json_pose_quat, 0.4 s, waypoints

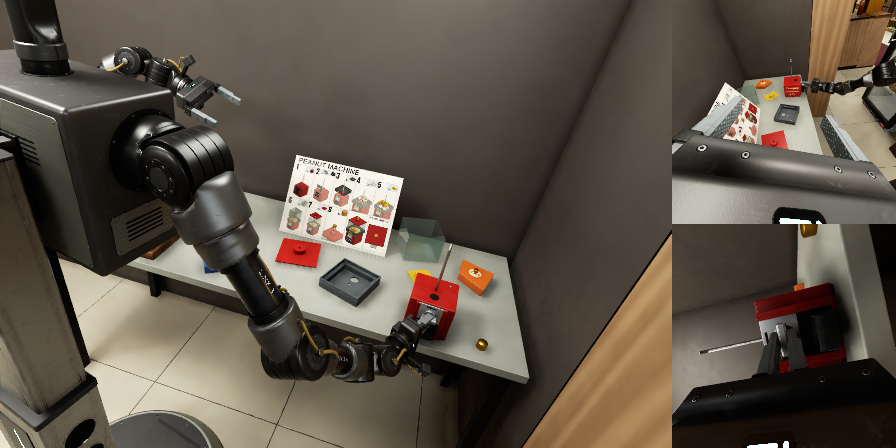R 529 -635 83, 96 -30 0, 0 1 -100, 12. L 536 71 499, 18 -93 -31, -95 -8 -31, 110. Base. Camera -322 -671 841, 79 33 -52, 45 -88 13
{"right": {"position": [0.529, -0.635, 0.083], "rotation": [0.421, -0.418, 0.571, -0.568], "gripper": 0.012}, "left": {"position": [0.536, 0.071, 0.499], "rotation": [0.292, 0.531, -0.612, 0.509], "gripper": 0.110}, "base": [0.000, 0.000, 0.000]}

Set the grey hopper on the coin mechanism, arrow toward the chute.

{"right": {"gripper": 0.023}}
